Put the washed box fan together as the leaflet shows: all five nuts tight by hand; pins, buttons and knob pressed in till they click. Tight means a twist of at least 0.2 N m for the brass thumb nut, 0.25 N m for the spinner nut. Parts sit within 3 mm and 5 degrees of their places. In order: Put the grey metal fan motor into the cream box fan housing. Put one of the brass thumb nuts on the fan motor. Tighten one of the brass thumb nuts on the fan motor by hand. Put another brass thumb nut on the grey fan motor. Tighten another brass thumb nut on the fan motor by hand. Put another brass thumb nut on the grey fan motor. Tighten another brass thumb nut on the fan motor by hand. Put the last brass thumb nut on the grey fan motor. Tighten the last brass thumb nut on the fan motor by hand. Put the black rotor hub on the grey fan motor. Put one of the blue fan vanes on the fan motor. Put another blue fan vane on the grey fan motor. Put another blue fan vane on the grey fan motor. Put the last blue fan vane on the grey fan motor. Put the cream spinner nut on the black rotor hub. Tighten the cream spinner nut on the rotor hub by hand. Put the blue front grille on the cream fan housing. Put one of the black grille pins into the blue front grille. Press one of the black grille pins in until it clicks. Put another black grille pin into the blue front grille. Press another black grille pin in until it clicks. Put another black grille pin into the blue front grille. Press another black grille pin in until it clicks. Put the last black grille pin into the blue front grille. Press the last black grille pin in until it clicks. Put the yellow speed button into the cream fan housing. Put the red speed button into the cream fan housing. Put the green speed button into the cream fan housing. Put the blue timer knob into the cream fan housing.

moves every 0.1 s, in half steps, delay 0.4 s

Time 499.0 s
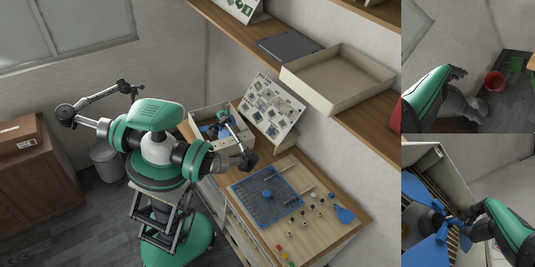C548 R535845587532587537461477589007t516535624i524559625m506556625r490543556l478541551e558799469 L394795585499600500498500400096t515512623i521394624m504394625r487393622l472396602e329749504

hold
R500504498t501515495m500495498
R500508498498498498500
R500512498
R500512500
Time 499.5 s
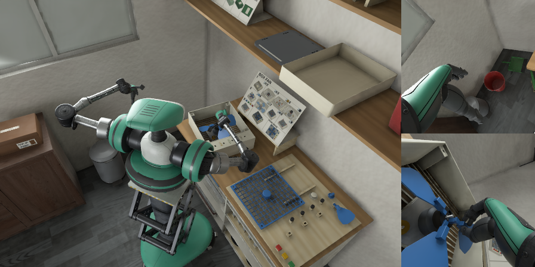C548 R535845587533586538460477589007t517535624i524559625m506556625r490543556l478541551e558799469 L394795585499600500498500400096t515512623i521394624m504394625r487393622l472396602e329749504

R500498500500500500500
hold
hold
R502500498
hold
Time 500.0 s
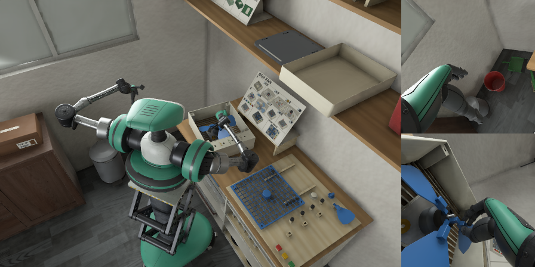C548 R535846587534586538459477588007t516535624i524559625m506556625r490543556l478541551e558799469 L394795585499600500498500400096t515512623i521394624m504394625r487393622l472396602e329749504

hold
R500500498498500500500
hold
R500502498
R500506498
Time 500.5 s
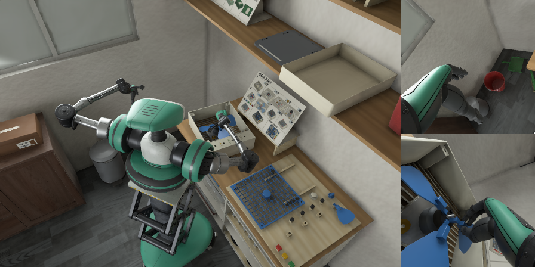C548 R535846587534586538459477588007t516535624i524559625m506556625r490543556l478541551e558799469 L394795585499600500498500400096t515512623i521394624m504394625r487393622l472396602e329749504

R500510498
R498514496
R500500500500500500500t500515495
R498498498
hold
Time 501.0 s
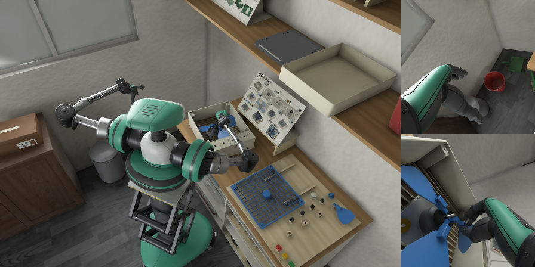C548 R536846587534586537459478588007t516535624i524559625m506556625r490543556l478541551e558799469 L394795585499600500498500400096t515512623i521394624m504394625r487393622l472396602e329749504

R500500498
hold
hold
R500496498498498500500
R500494498
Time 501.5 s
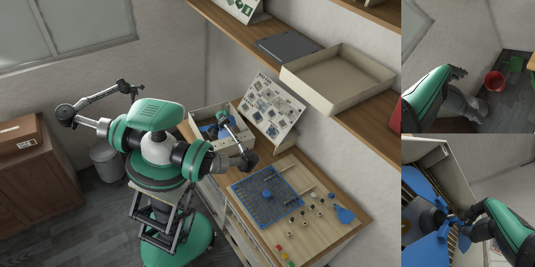C548 R536846587534586537459477589007t516535624i524559625m506556625r490543556l478541551e558799469 L394795585499600500498500400096t515512623i521394624m504394625r487393622l472396602e329749504

R500494498
hold
hold
hold
hold
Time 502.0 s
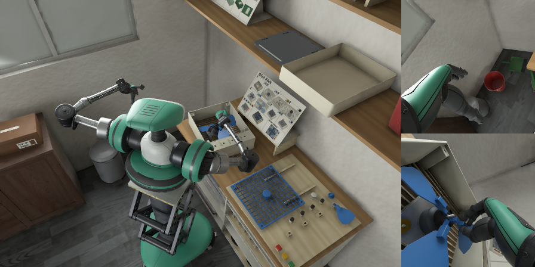C548 R535845586533587537459478588007t516535624i524559625m506556625r490543556l478541551e558798469 L394795585499600500498500400096t515512623i521394624m504394625r487393622l472396602e329749504

R500496498499494494500
R498494498497490490500
R498494498497492492500
Rt499515495m500496498
hold
hold
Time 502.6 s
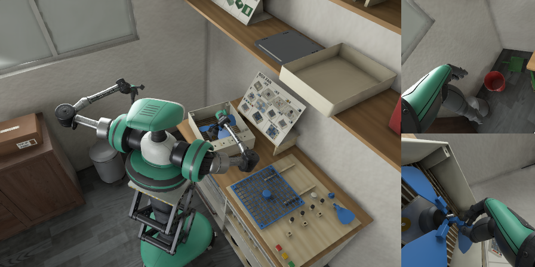C548 R535844586535586538454481587007t516535624i524559625m506556625r490543556l478541551e559797469 L394795585499600500498500400096t515512623i521394624m504394625r487393622l472396602e329749504

R500502500
R500502500498500502500
R498506498
R498508498
R498512498
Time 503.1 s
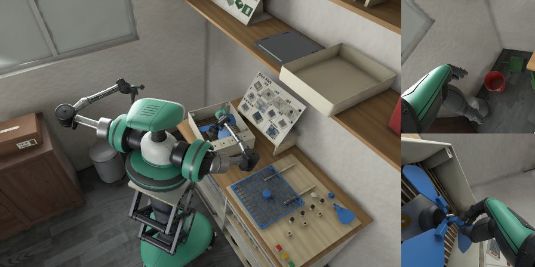C548 R535844586536585538454481587007t516535624i524559625m506556625r490543556l478541551e559797469 L394795585499600500498500400096t515512623i521394624m504394625r487393622l472396602e329749504

R500498498
R498496498
hold
hold
hold
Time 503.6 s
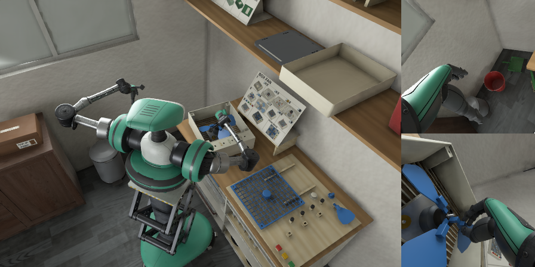C548 R535844586535586537454481587007t516535624i524559625m507556625r490543556l478541551e559797469 L394795585499600500498500400096t515512623i521394624m504394625r487393622l472396602e329749504

hold
R500502498
R500504498
R500508496
R498512496
R498516496
R500498498
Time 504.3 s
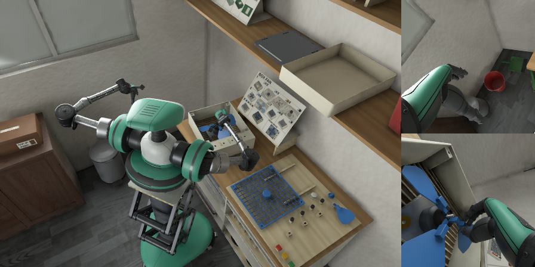C548 R535845586535586537454481587007t516535624i524559625m507556625r490543556l478541551e559797469 L394795585499600500498500400096t515512623i521394624m504394625r487393622l472396602e329749504

R498496498
R498498498
hold
hold
hold
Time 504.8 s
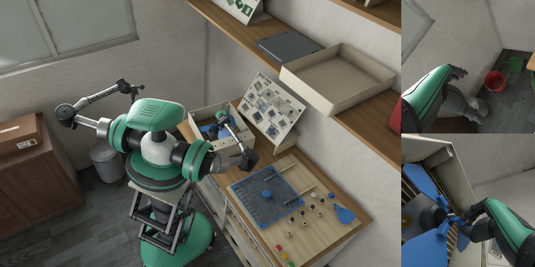C548 R535845586535586537454481587008t515535624i524559625m507556625r490543556l478541551e559797469 L394795585499600500498500400096t515512623i521394624m504394625r487393622l472396602e329749504

R498496498500498500500
R498494498
R498494498
hold
hold
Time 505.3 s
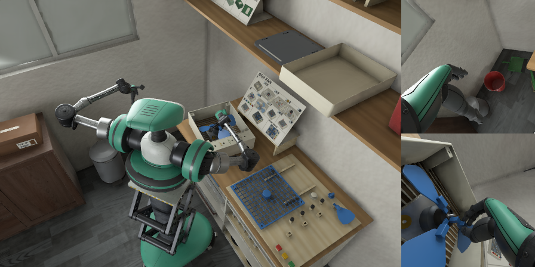C548 R535845586535586537454481587008t515535624i524559625m507556625r490543556l478541551e559797469 L394795585499600500498500400096t515512623i521394624m504394625r487393622l472396602e329749504

hold
R498500498508510497500
R494502497515518494500t504515495m499494497
R491502495517522494500
R494500497517520494500
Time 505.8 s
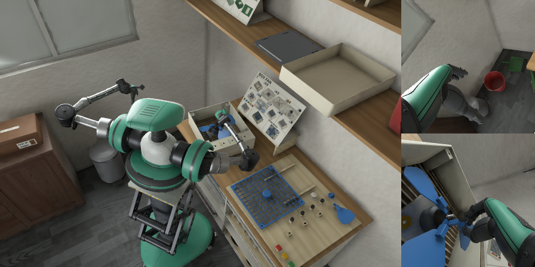C548 R535844586535586538453481586007t513535624i524558625m507557625r490543556l478541551e559797469 L394795585499600500498500400096t515512623i521394624m504394625r487393622l472396602e329749504

R496500498512512497500t505515495
hold
hold
hold
R500502498
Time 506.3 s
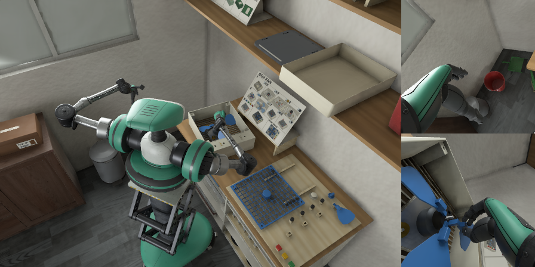C548 R533844585544579542465472589007t513535624i524558625m506557625r490543556l478541551e555806466 L394795585499600500498500400096t515512623i521394624m504394625r487393622l472396602e329749504

R500504496
R500508496t506515495
R500512498
R500514500
R500516500
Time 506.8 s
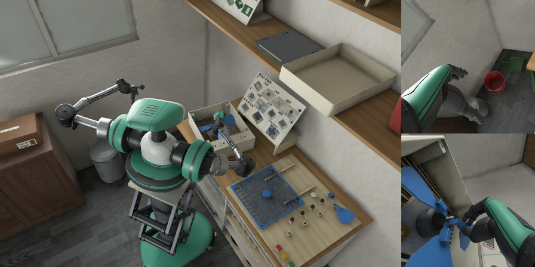C548 R533845585544579543466471589007t513535624i524558625m506557625r490543556l478541551e555806466 L394795585499600500498500400096t515512623i521394624m504394625r487393622l472396602e329749504

R500512500
R500510498
R500506500t505513496i497488495m500499499
R500506500
R500506500
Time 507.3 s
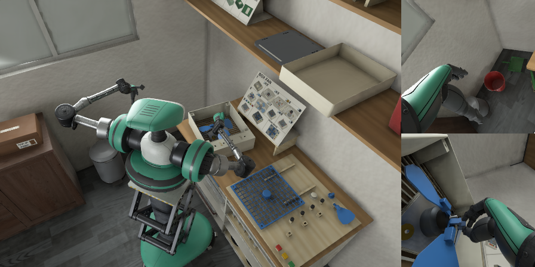C548 R533848585544579542466471589003t514537624i524558625m506551622r490543556l478541551e554807466 L394795585499600500498500400096t515512623i521394624m504394625r487393622l472396602e329749504

R500500500
hold
hold
hold
hold
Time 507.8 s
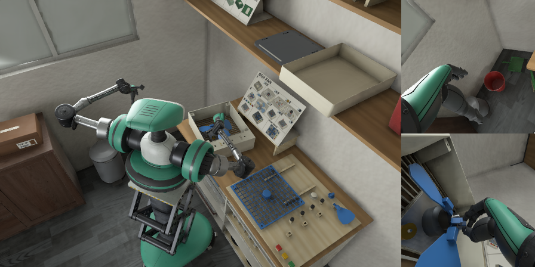C548 R533848585544579543466471589003t514537624i523559625m506551621r490543556l478541551e554808465 L394795585499600500498500400096t515512623i521394624m504394625r487393622l472396602e329749504

hold
Rt504509497i499490497
Rt501503499i500497499
Rt500499500i500501500m500501500
Rt500499500i499501500m500502500
